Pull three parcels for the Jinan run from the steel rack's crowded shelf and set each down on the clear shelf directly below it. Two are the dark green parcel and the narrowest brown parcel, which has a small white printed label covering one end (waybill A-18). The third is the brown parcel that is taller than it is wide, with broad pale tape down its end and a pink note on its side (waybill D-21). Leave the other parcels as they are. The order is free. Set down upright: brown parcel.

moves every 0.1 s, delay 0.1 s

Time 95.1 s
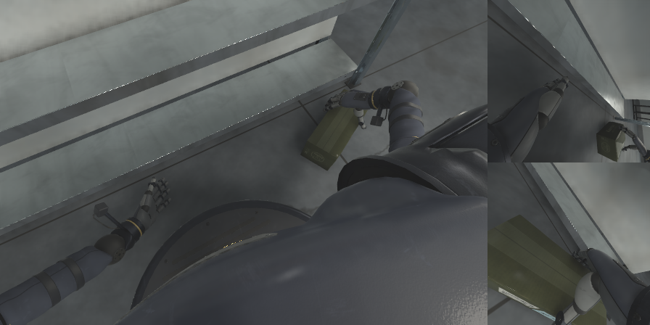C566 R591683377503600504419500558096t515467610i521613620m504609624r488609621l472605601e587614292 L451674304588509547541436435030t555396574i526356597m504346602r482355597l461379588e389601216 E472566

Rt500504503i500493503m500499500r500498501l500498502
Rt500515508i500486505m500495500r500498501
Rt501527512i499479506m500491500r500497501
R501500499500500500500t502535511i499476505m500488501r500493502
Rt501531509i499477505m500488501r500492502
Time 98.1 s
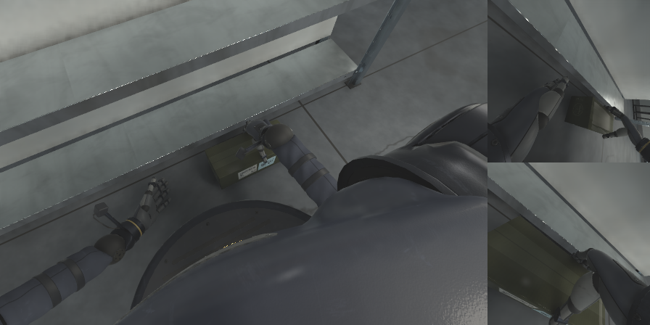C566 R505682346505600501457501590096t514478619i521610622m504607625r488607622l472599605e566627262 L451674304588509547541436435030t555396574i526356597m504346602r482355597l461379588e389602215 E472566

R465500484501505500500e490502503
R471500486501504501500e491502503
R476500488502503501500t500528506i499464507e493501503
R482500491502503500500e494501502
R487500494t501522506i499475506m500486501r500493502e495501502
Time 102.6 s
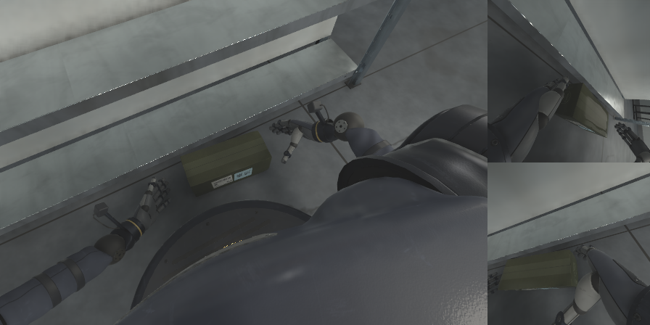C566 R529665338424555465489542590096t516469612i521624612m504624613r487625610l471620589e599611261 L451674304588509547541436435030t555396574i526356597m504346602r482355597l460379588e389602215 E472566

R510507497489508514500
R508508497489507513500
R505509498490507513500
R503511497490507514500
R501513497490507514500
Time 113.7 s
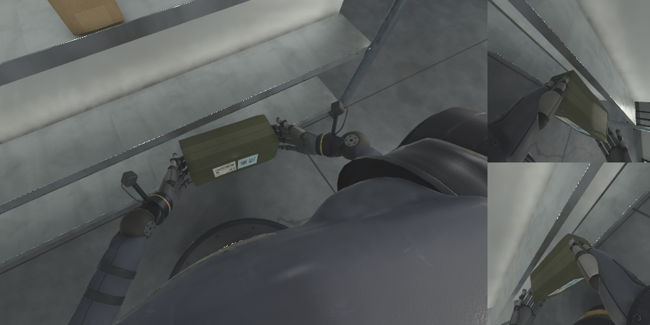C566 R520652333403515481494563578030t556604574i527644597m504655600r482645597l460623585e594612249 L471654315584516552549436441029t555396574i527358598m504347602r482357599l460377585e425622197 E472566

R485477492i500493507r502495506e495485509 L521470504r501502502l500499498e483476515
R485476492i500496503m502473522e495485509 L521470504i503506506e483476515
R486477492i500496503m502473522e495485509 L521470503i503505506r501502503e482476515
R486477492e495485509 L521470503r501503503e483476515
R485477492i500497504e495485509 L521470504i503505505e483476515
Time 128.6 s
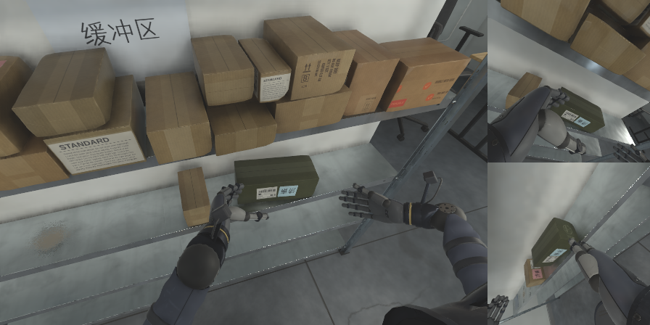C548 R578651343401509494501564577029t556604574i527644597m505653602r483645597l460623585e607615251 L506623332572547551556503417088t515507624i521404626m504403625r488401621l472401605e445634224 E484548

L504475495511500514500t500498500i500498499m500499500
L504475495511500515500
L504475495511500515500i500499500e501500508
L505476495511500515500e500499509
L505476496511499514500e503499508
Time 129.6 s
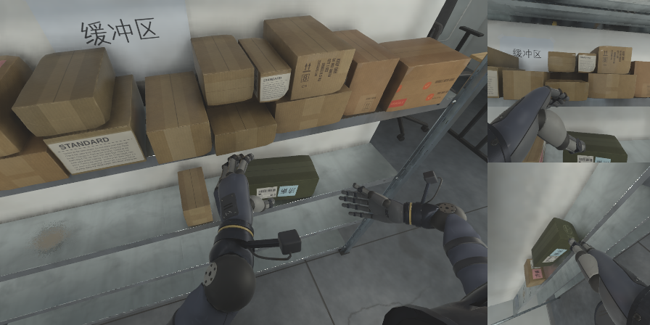C548 R578651343401509494501564577029t556604574i527644597m505653602r483645597l460623585e607615251 L510596328538553576543562434088t515505624i521402625m504402625r488401621l472401605e449632235 E484548

L507477502511495514500e496492533
L507477504511495514500e496490535
L507478506510495514500e497488536
L507479508510495514500e497485537
L507480510510494514500e496482537
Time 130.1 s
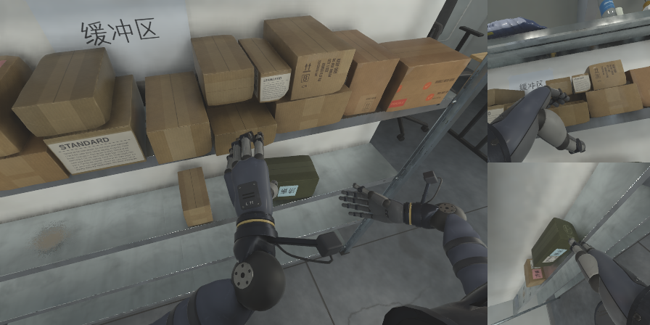C548 R578651343401509494501564577029t556604574i527644597m505653602r483645597l460623585e607615251 L513585331519545587531581451088t515505624i521402625m504402625r488401621l472401605e447626254 E484548

L506481511510494514500e495480537
L506482513510495514500e494478536
L506483514510495514500e494476535
L506483515511495514500e495473534
L506484516511495515500e495472532
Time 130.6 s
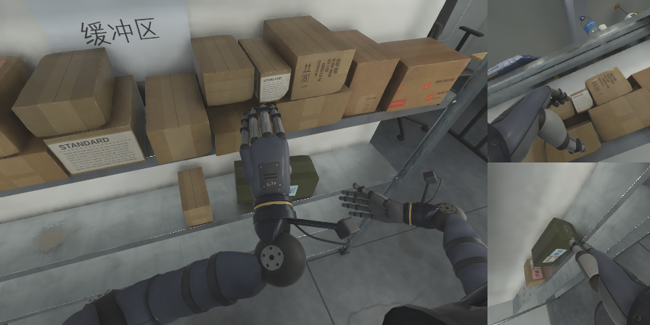C548 R578651343401509494501564577029t556604574i527644597m505653602r483645597l460623585e607615251 L516574338499530595511595471088t515505624i521402625m504402625r488401621l472401605e444614273 E484548

L506486518510495515500e495470530
L506487518510495514500e496469528
L505488517509495512500e498473522
L504491514507496510500e499481514
L502494509505498507500
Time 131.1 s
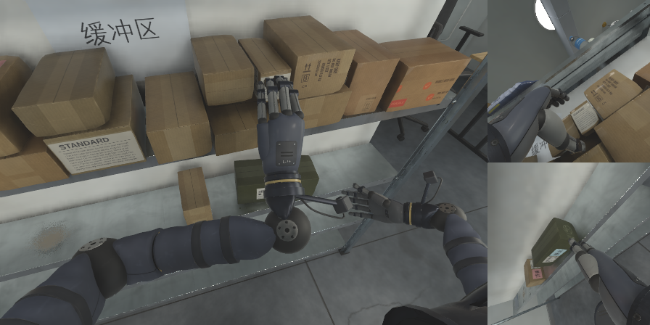C548 R578651343401509494501564577029t556604574i527644597m505653602r483645597l460623585e607615250 L518566347484509598488599489088t515505624i521402625m504402625r488401621l472401605e443599286 E484548

L501497504
hold
L499500500500500500500
L499500500
hold
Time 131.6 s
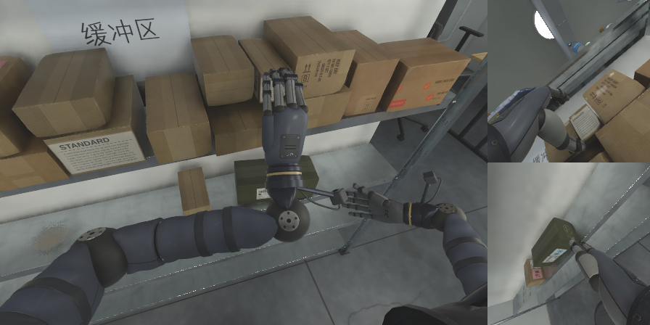C548 R578651343401509494501564577029t556604574i527644597m505653602r483645597l460623585e607615251 L519565349483505598484598492088t515505624i521402625m504402625r488401621l472401605e443599287 E484548

hold
L499500504
L497501510
L495501516
L494501520
L495501521
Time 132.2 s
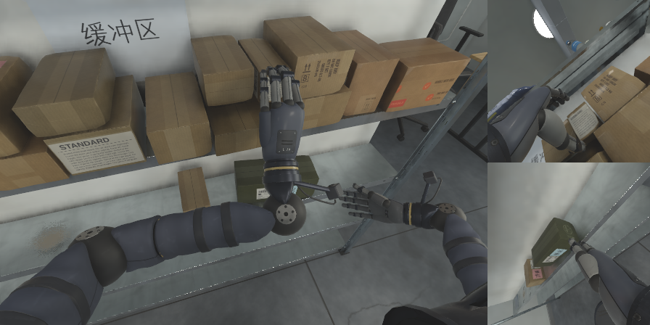C548 R578651343401509494501564577029t556604574i527644597m505653602r483645597l460623585e607615251 L517566354483505598484598492088t515505624i521402625m504402625r488401621l472401605e442597287 E484548

L496501520e499492505
L496500520e498487509
L496500519t500495500i500504500m500504500r500504500l500501500e498484510
L497499516t500494500i500505500m500506500r500506500l500502501e499486508
L498499512t500494500i500505500r500506500l500501500
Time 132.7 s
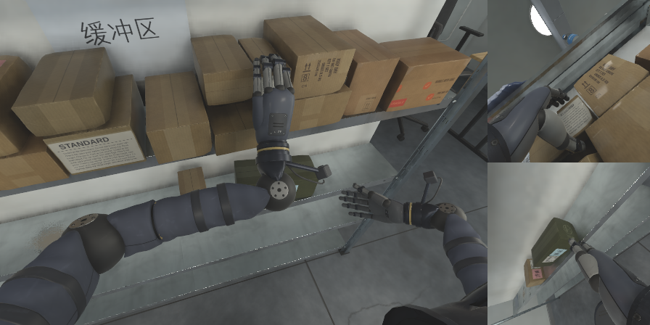C548 R578651343401509494501564577029t556604574i527644597m505653602r483645597l460623585e607615250 L515566365483505598484598492083t515502624i521404625m504404625r488404621l472402606e442591291 E484548

L498500506t500494500i500505500m500505500r500506500l500495498
L499499502t500499500i500505500m500505500r500506500l500500501
Li500505500m500505500r500506500l500498499
Li500505500m500505500r500506500
L500499499i500505500m500505500r500505500l500504502
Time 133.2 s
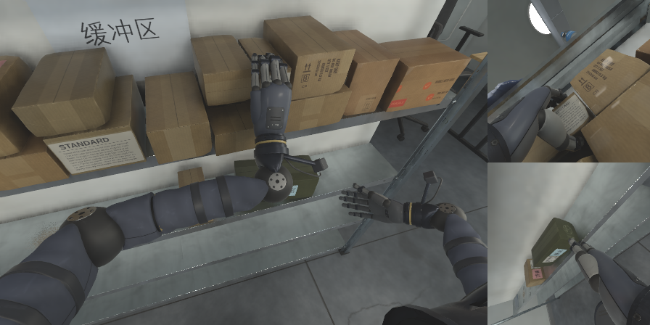C548 R578651343401509494501564577029t556604574i527644597m505653602r483645597l460623585e607615251 L515566368483505598484598492072t515499624i521412625m504412625r488413621l473403606e442590292 E484548

Li500501500m500505500r500505500l500505502
L501498497m500505500r500505500l500505502
L502498493t500491501i500504500m500501500r500503500l500507502
L503498487t500474500i500512500m500504500l500510501
L505498482t502458495i500520498m500509498r500504500
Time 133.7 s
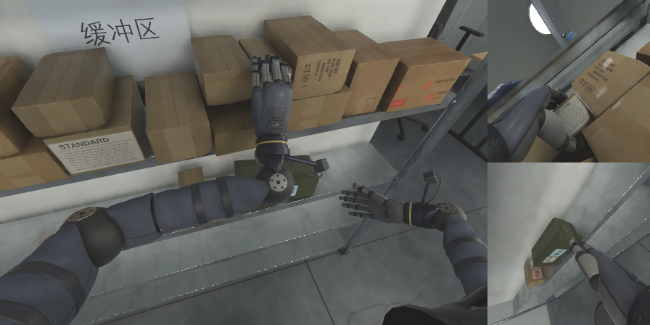C548 R578651343401509494501564577029t556604574i527644597m505653602r483645597l460623585e607615250 L515565366483505598484598492070t516500624i521414625m504416625r488419621l473411609e442591291 E484548

L506499478t502453492i500524497m500512498r500506500
L507499475i500525496m500514497r500507499l500502500
L507500476i499526496e503504498
L507500479e504502499
L505501485
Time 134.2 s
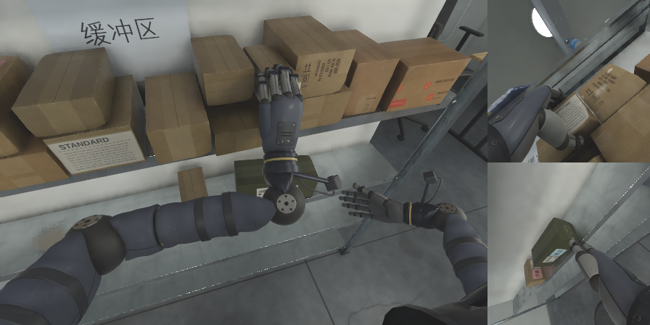C548 R578651343401509494501564577029t556604574i527644597m505653602r483645597l460623585e607615251 L519565354483505598484598492066t516496624i520414625m504416625r487419621l473419609e443594290 E484548

L503502491t501463495i500521498m501511498r500506499
L501502495t500486500i500508500m500504499r500502500
Lt500501500i500499500m500499500r500499500l500499500
Lt500502500i500498500m500498500r500498500l500498500
Lt500503500i500497500m500497500r500497500l500496500
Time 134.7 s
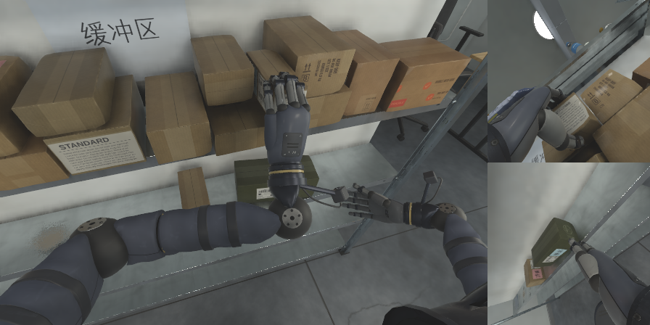C548 R578651343401509494501564577029t556604574i527644597m505653602r483645597l460623585e607615251 L520566350483505598484598492070t516499624i520412625m504415625r487418621l473418609e444595289 E484548

Lt500503500i500496500m500496500r500496500l500495500
Lt499508500i500491500m500488500r500486500l500485496
Lt499508500r500487500
Lt499504500i501495500r500490500
L500500500t500499500l500497499
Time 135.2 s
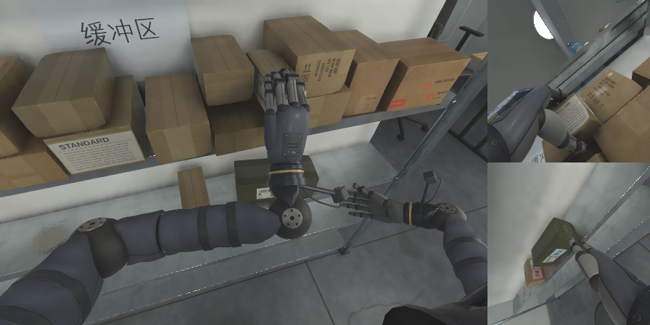C548 R578651343401509494501564577029t556604574i527644597m505653602r483645597l460623585e607615251 L520566350483505598484598492091t515509624i520403625m504403625r487404622l473403606e444595289 E484548

hold
Lt500498500
L500500499
L501500494499500501500t500498500
L503500487498501503500
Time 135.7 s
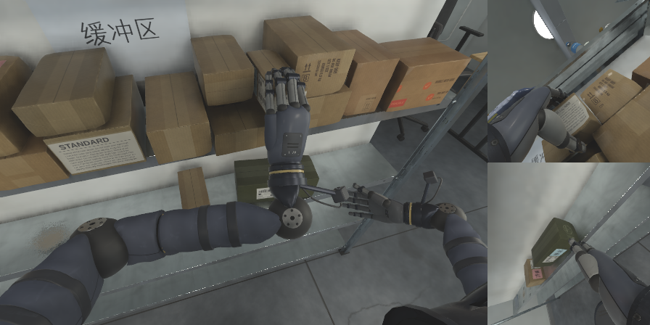C548 R578651343401509494501564577029t556604574i527644597m505653602r483645597l460623585e607615250 L520566349483506598483598491089t515506624i521402625m504402625r487402622l472401605e444595289 E484548

L505499481497501505500
L506498478496502507500
L504497483494503510500e493495503
L501496492493503513500e488489506
L500495498492504515500
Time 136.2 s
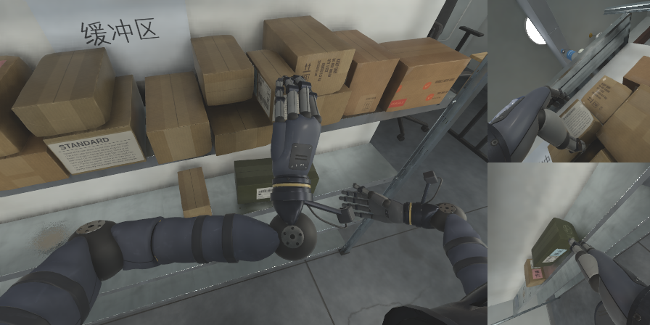C548 R578651343401509494501564577029t556604574i527644597m505653602r483645597l460623585e607615251 L523565341485512598467593484088t515504624i521402625m504402625r487402622l472401605e441594290 E484548

L500494500491505515500
L500494500490505515500
L500494499491504516500t500501500i500499500m500499500r500499500l500499500
L500495500491504516500e489474511
L501494501491505515500r500498500e489462514
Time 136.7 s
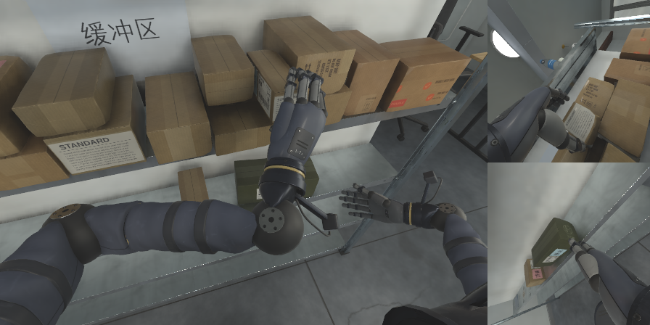C548 R578651343401509494501564577029t556604574i527644597m505653602r483645597l460623585e607615251 L523563341488524596443578474089t515505624i521401625m504401625r487401622l473401605e435584294 E484548

L502494501490505515500e491457514
L502495501490504516500t500501500i500499500m500499500e494453512
L502495501491504516500e493449510
L502495501491505515500e495452506
L501495502490505515500e495459503
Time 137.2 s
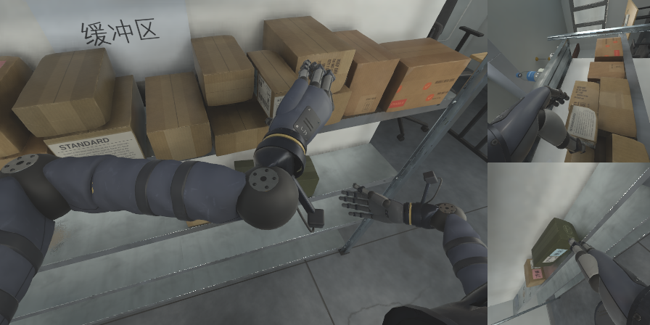C548 R578651343401509494501564577029t556604574i527644597m505653602r483645597l460623585e607615251 L524561341487536592421552468091t515506624i521400625m504400625r487400622l473402606e431559300 E484548

L500495504490504516500l499498499
L499496505490504516500
L500495506490505515500
L499495506490505515500
L498495507491504515500
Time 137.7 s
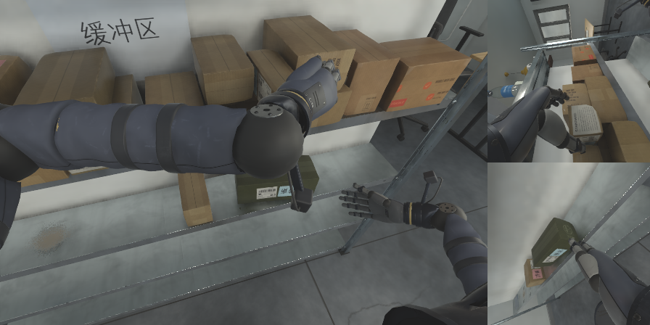C548 R578650343401509494501564577029t556604574i527644597m505653602r483645597l460623585e607615250 L524558344482548586407520469091t515507624i521400625m504400625r487400622l472402606e430543300 E484548

L499496506492504513500e502470496
L500497504494503509500e503469495
L499498502496501505500e502479496
hold
hold
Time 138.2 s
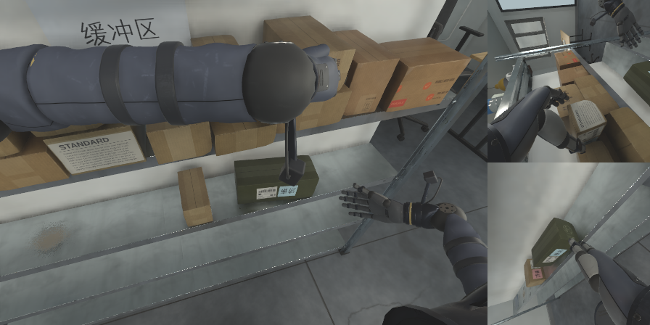C548 R578651343401509494501564577029t556604574i527644597m505653602r483645597l460623585e607615251 L523557346476553581404500472091t515507624i521400625m504400625r487400622l472402606e431532298 E484548

hold
hold
hold
L500504506e500496499
L500509513e501492498
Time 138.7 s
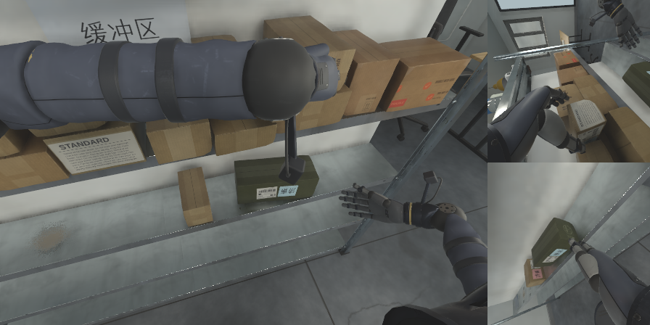C548 R578651343401509494501564577029t556604574i527644597m505653602r483645597l460623585e607615251 L523558347477553581404500472091t515507624i521400625m504400625r487400622l472402606e431531298 E484548

L498512518e502499500
L498512518t500495500i500505500m500504500r500504500l500504502e501507502
L497511516501500500500t500494500m500505500l500505502e500507502
L497508512i500505500m500505500r500505500l500505502
L498504506500500500500t500502500i500505500m500505500r500505500l500504501
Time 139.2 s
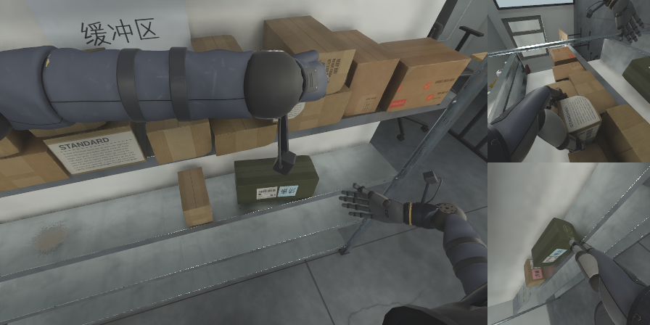C548 R578651343401509494501564577029t556604574i527644597m505653602r483645597l460623585e607615250 L522564355476553582404500472081t516501624i521405625m504405625r487404622l472407608e432533298 E484548

Li500505500m500505500r500505500l500508501
Li500505500m500505500r500505500l500508501
Li500505500m500505500r500505500l500507501
Li500505500m500505500r500505500l500506500
L500499500i500505500m500505500r500505500l500505500
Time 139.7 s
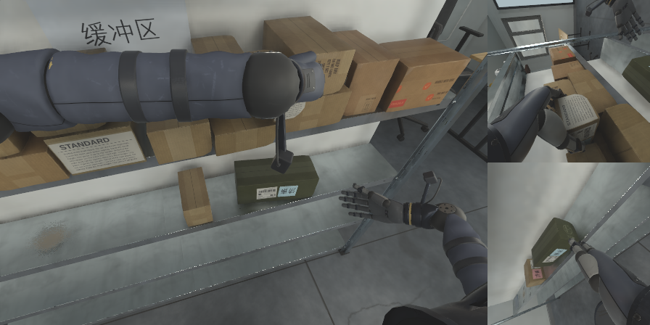C548 R578651343401509494501564577029t556604574i527644597m505653602r483645597l460623585e607615251 L522564356476553581404500472077t515505624i521413625m504413625r487412622l472418609e431533298 E484548

Li500505500m500505500r500505500l500504500
Li500505500m500505500r500505500l500505500
Li500501500m500505500r500505500l500505500
Lt500491502i500503500m500501500r500505500l500497500
L499499500t500473501i500512499m500505499r500503500
L499499499t501458498i499520497m501510498r500505499
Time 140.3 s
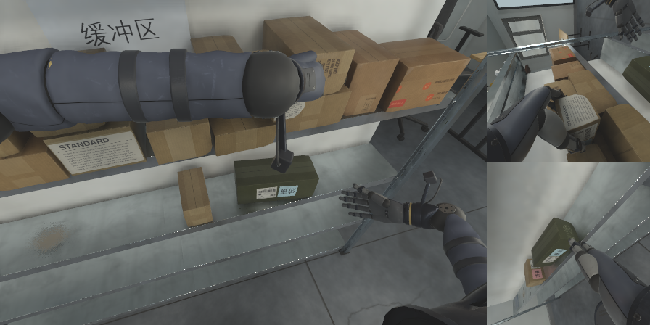C548 R578651343401509494501564577029t556604574i527644597m505653602r483645597l460623585e607615251 L522564356476553582404500472065t516498626i521417625m504417626r487418622l472421609e431533298 E484548

L500498496t501460496i499524496m501514497r501507499
L502497491t501462494i499527495m501516496r501508499l500501500
L504496487t501463494l500502500
L504495487
L503496491r500508499
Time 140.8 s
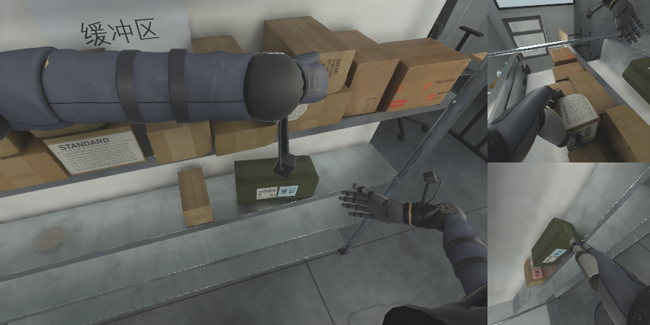C548 R578651343401509494501564577029t556604574i527644597m505653602r483645597l460623585e607615250 L523563352476553581404500472061t517494626i521418625m504418625r487418622l472421609e432532298 E484548

hold
hold
hold
Lt498462494r501508499
hold
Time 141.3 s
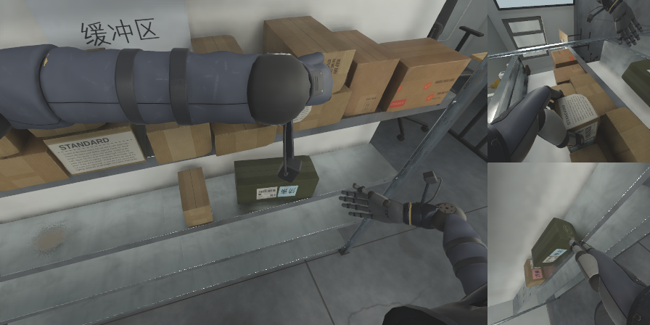C548 R578651343401509494501564577029t556604574i527644597m505653602r483645597l460623585e607615250 L524562351476553581404500472061t517495625i521419625m504419625r487419622l472422609e432531298 E484548

L499498499
hold
hold
hold
L502499490
L504497480
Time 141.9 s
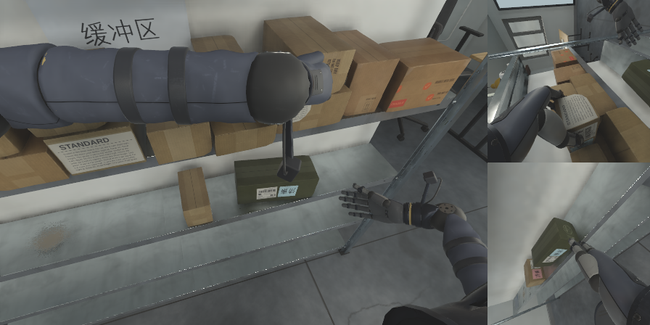C548 R578651343401509494501564577029t556604574i527644597m505653602r483645597l460623585e607615250 L523562350476553581404500472061t516495625i521419625m504419625r487419622l472422609e432531298 E484548

L506496470
L508496462501501500500
L511496455e513479495
L513497452500502500500e517470492
L512503452500504501500e515481495
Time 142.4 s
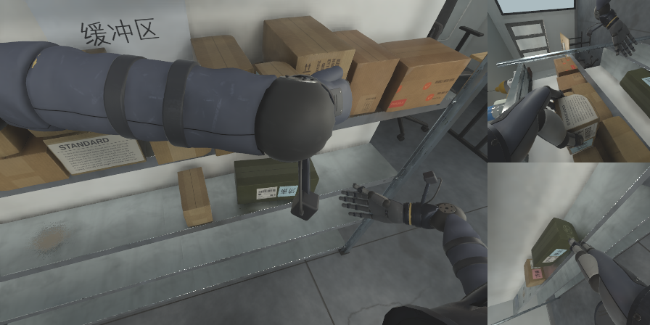C548 R578651343401509494501564577029t556604574i527644597m505653602r483645597l460623585e607615250 L528560331478553582404501474061t516495625i521419625m504419625r487419622l472422609e437523296 E484548

L510510455500508501500t498462494i500525495m500514497e510496500
L505519464500511500500e500507503
L499527474500514500500e490517505
L494533482500515500500e479530508
L490537486500515500500e472540508
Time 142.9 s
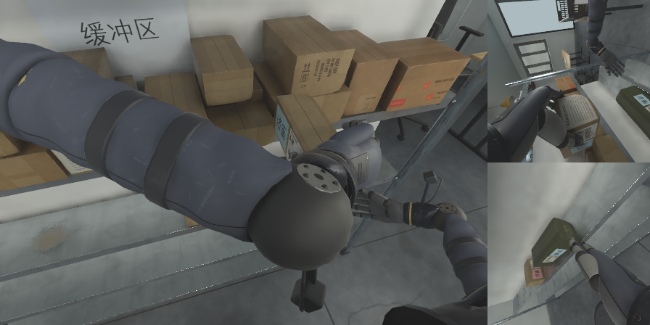C548 R578651343401509494501564577029t556604574i527644597m505653602r483645597l460623585e607615251 L532569312494552585400500493061t516495625i521419626m504419625r487419622l472422609e435529298 E484548

L485542488500513500500e470542504
L480545489500511500500
L476545490500507501500
L473545491500503501500
L472544492
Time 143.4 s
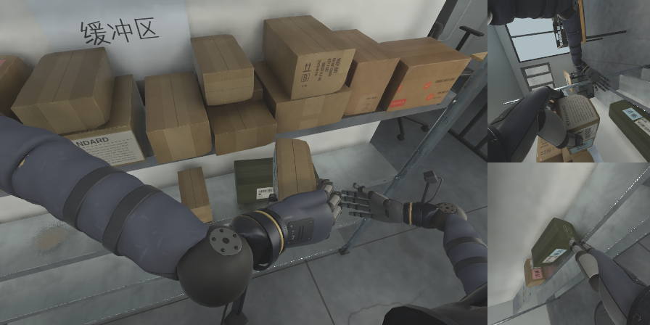C548 R578650343401509494501564577029t556604574i527644597m505653602r483645597l460623585e607615250 L521595305511553584401500513061t515495625i521419626m504419625r488419622l472422609e419550297 E484548

L471542493500499500500e472533488
L469541494500497500500e471531485
L467540495500496500500e469530481
L464537495500496500500
L462534496500495500500
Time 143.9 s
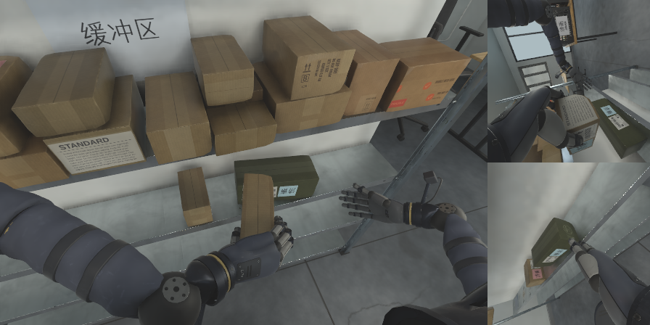C548 R578651343401509494501564577029t556604574i527644597m505653602r483645597l460623585e607615250 L503618302507553585400500508061t515495625i521419626m504419625r488419622l472422609e402568287 E484548

L460532497500495500500
L458530499500495501500e464512465
L456528500500494501500e463512458
L455525501501493500500e462514450
L453522501501493500500e464513443
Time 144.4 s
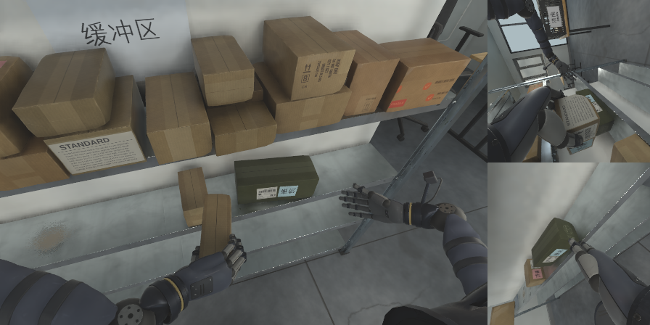C548 R578651343401509494501564577029t556604574i527644597m505653602r483645597l460623585e607615250 L480634302498553585400500497061t515495625i521419626m504419625r488419622l472422609e382577265 E484548

L452520502500493500500
L452520503500493500500
L453519507501493500500
L455521511501494500500
L456522516500494500500e493496479
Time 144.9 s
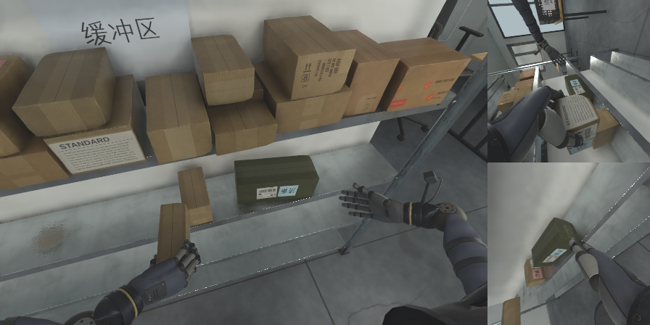C548 R578650343401509494501564577029t556604574i527644597m505653602r483645597l460623585e607615251 L454645305488553584401500485061t515495625i521419626m504419625r488419622l472422609e370577241 E484548

L459523521500494500500e497499489
L464524527500494501500e501504498
L471526532500495501500e505509507
L477525538501496500500e508512514
L483525542500497500500e512515520
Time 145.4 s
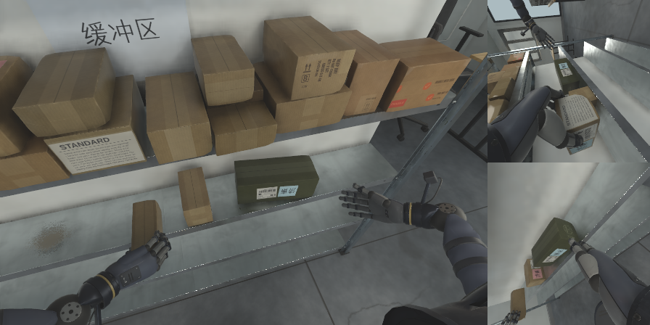C548 R578651343401509494501564577029t556604574i527644597m505653602r483645597l460623585e607615251 L437658319480553583403500477061t515495625i521419626m504419625r488419622l472422609e372580242 E484548

L488524544500498500500e515517523
L490525543500498500500e518519523
L491526540e520520522
L493524533501499500500e520518520
L494521526501499500500
